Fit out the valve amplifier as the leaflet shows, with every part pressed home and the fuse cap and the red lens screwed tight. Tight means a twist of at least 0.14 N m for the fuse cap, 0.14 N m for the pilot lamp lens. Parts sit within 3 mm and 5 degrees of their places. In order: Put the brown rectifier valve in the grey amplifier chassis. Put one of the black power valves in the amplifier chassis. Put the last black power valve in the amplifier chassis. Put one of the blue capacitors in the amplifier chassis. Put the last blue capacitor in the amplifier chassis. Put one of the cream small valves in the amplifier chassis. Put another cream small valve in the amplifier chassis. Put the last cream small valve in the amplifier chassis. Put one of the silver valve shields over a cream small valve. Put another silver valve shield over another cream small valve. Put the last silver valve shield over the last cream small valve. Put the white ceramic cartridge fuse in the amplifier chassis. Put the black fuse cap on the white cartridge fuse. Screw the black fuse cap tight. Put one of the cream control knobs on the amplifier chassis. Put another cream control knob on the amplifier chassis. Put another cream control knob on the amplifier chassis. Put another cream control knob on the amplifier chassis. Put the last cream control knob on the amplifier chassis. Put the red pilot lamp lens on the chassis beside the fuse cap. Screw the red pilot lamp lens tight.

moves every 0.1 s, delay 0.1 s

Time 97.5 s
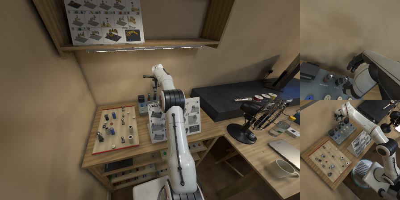C538 R510638471503600499505500600056t521527676i534604678m509605678r486557594l470556584e521568335

R476487478500493501500
R470496473500491501500
R468499471500490500500
R466501471499490500500
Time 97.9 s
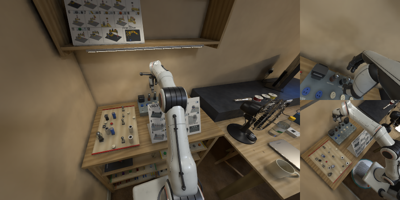C538 R502628462502600500495500600056t521527676i534605678m509605678r486557594l470556584e520560327

R466500471499490501500
R467500470499490501500
R467499469500490501500
R467499471500490502500
